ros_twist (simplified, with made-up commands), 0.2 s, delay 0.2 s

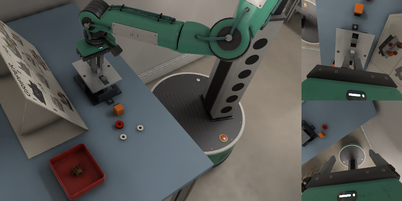R 495 -80 217, 0 0 -100, 0 -100 0, 110. L 591 220 93, 0 1 -100, 93 36 0, 12. Base. Camera 692 951 889, -24 -57 -79, -96 24 12

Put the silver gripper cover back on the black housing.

right_twist: {linear: {x: 0.000, y: 0.000, z: 0.000}, angular: {x: 0.00, y: 0.00, z: 0.00}}
right_gripper: {position: 0.110}
left_twist: {linear: {x: -0.001, y: 0.001, z: -0.025}, angular: {x: 0.00, y: 0.00, z: 0.00}}
left_gripper: {position: 0.000}
cmd_vel: {linear: {x: 0.000, y: 0.000}, angular: {z: 0.00}}
